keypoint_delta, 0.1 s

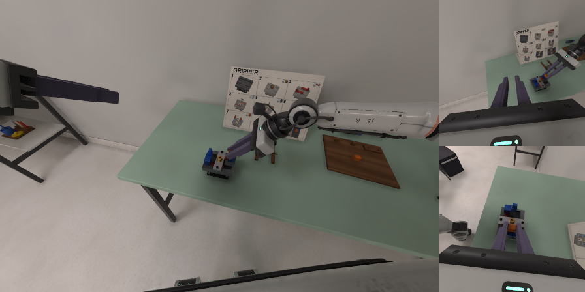R 41 407 339, -62 77 16, 24 0 97, 22. L -233 153 281, 35 58 73, 90 0 -43, 19. Base. Head -7 48. Camera 529, 0 74 67, 100 0 0

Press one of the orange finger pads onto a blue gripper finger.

R500500500498500485506500514 L500500500 B500500500 E500500
